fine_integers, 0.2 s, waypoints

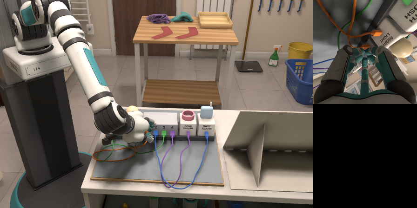R 654 107 932, -26 69 -67, -11 67 73, 14, tips 0 -16 146, 14 -5 145, 8 12 145, -9 12 145, -13 -5 145. Base. Camera 1299 -414 1560, -64 56 -53, 67 75 0
65430,10677,93232,3088,-26945,-11622,1363,0,-1565,14558,1404,-480,14508,836,1151,14533,-866,1171,14524,-1336,-451,14505,0,0,0

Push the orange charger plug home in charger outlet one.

65434,10676,93240,3121,-26965,-11614,1826,0,-1753,14660,1687,-569,14646,1013,1427,14679,-1024,1385,14657,-1656,-526,14651,11,-11,-3
